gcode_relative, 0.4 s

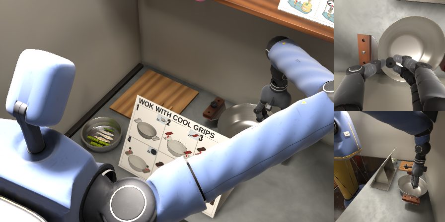R 838 -382 148, 0 0 -100, 13 99 0, 18, tips 0 -20 177, 15 19 178, -15 20 178. Base. Camera -450 -597 1549, 61 31 -73, 44 -90 -1

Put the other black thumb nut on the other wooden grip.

G91 G1 X-3.9 Y-47.0 Z-0.9 A0.0 B0.0 C0.0 S3.1
